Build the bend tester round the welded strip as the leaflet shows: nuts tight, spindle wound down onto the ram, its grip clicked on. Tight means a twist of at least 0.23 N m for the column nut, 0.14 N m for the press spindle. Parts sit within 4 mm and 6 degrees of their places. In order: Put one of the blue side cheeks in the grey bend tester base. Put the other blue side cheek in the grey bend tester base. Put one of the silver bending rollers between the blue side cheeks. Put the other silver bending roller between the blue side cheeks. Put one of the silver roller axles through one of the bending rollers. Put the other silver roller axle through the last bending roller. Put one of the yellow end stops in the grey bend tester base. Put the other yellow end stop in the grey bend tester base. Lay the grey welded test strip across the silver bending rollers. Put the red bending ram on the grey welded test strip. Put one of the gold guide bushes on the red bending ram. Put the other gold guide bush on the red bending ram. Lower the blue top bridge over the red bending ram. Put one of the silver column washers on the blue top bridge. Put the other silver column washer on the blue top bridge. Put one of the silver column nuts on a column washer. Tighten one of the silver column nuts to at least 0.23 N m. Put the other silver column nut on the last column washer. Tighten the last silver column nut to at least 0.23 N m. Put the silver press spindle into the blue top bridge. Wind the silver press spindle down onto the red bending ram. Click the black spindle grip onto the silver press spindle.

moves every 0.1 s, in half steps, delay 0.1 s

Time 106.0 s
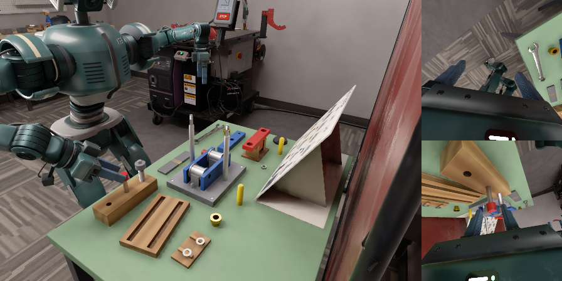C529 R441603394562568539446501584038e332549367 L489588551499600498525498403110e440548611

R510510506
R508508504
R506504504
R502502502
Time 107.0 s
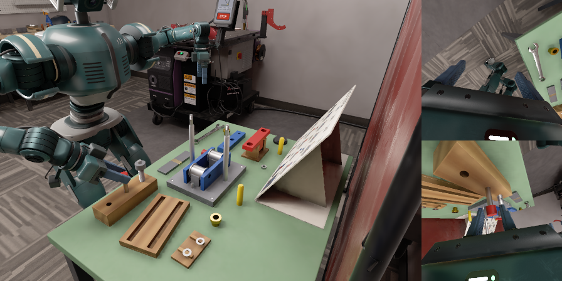C529 R443605395562568539446501584034e335550366 L489588551499600498525498403110e440548611

hold
hold
hold
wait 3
R500494500
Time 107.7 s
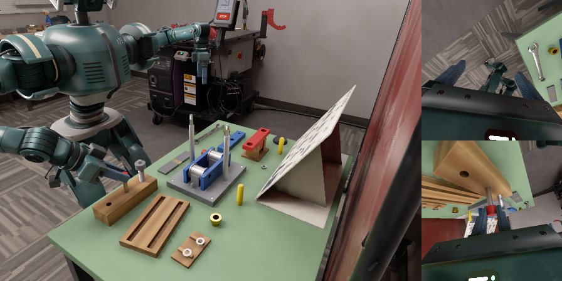C529 R443605395562568539446501584021e335550366 L489588551499600498525498403110e440548611

R500488500
R500480500
R500474502
R500468502
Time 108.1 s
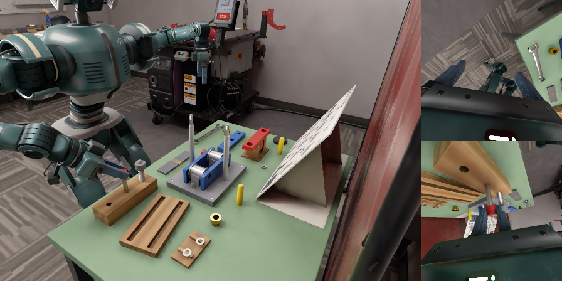C529 R443601395562568539446501584021e334549367 L489588551499600498525498403110e440548611

R500464500
R500466498
R502472500
R500482500
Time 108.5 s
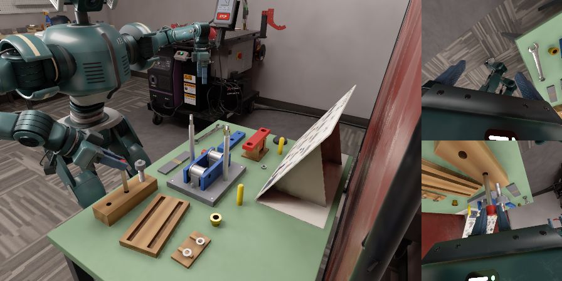C529 R443594395562568539446501584021e333548367 L489588551499600498525498403110e440548611

R500488500
R500492500
hold
hold
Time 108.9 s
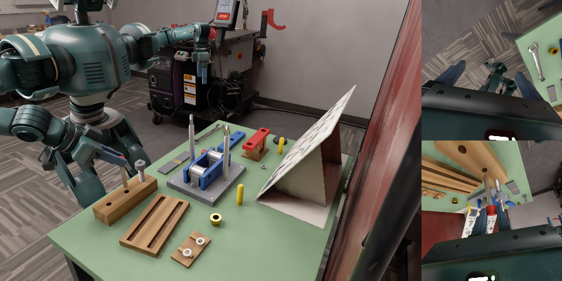C529 R443593395562568539446501584021e332548367 L489588551499600498525498403110e440548611

hold
R500490500
R500480500
R500466500
R500454500
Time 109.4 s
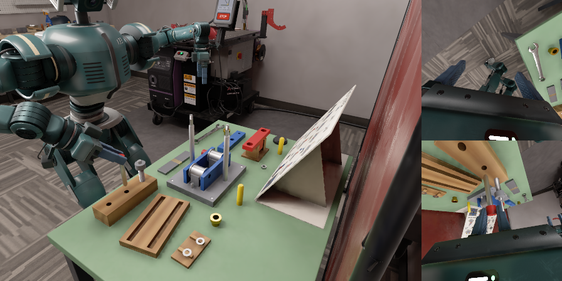C529 R443590395562568539446501584021e332547367 L489588551499600498525498403110e440548611

R500446502
R500446504498498500500
R502462508490492500500
R505480514484486501500
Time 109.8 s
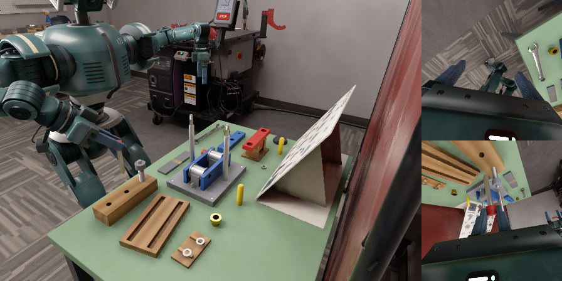C529 R443578395561569539444503583021e333546367 L489588551499600498525498403110e440548611

R507492518480482499500
R507500520478480499500
R507502522478480499500
R507500522478480499500e530488491 Le500500502
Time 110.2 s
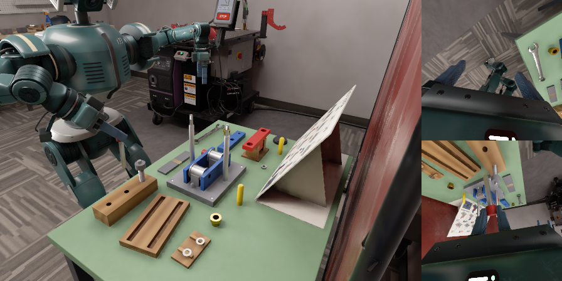C529 R444577400556575536433515573021e339546364 L489588551499600498525498403110e440548611

R505502522476480501500
R505502522476482501500
R507502522476482499500
R507500522476480499500
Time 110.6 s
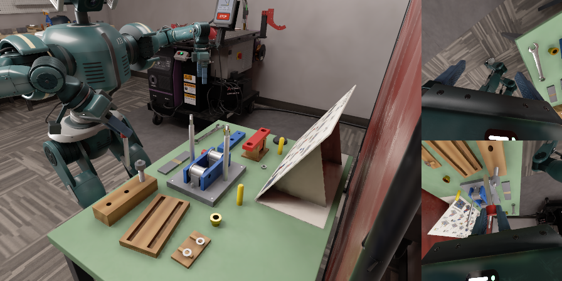C529 R445578405551581529423527558021e346543362 L489588551499600498525499403110e440548611

R507500522478480501500
R507502522478480501500
R507502522476480499500e538482496
R507500520476480499500
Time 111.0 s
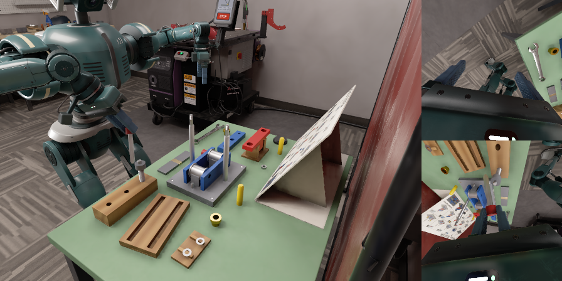C529 R447579410547586522416536540021e355540361 L489588551499600498525499403110e440549611

R507500520476480501500
R507500520476480501500
R505502520476480499500
R505504520478480499500
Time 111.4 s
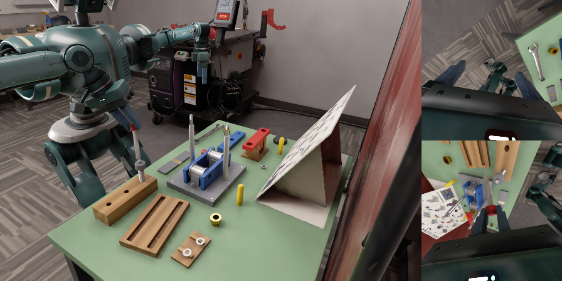C529 R448579415544589513411542519021e364537361 L489588551499600498525498403110e440549611

R507506520478480501500
R507510518476480501500
R509512518476480499500
R509514516478482499500
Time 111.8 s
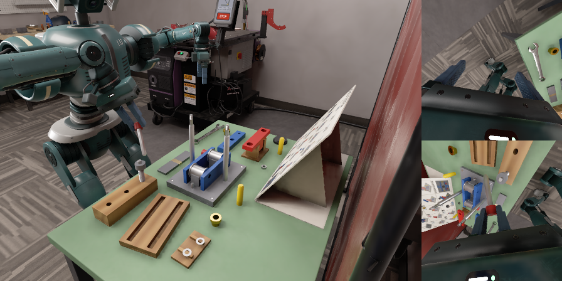C529 R449582419543590503410543497021e374534361 L489588551499600498525498403110e440549611

R507518516478480499500
R507520516476480499500
R507522516476480499500
R507522514476480501500
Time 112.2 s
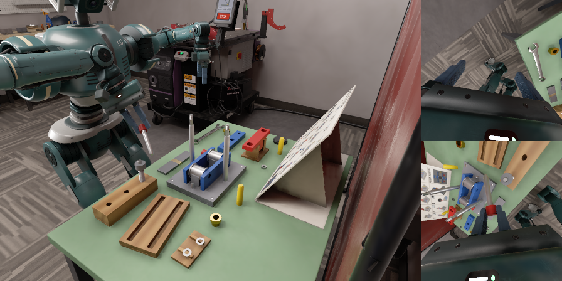C529 R451586423544590493412541476021e384533363 L489588551499600498525499403110e440549611

R507524514476480501500e547488516
R509524514476482499500
R509522514476480499500
R507524514478480501500
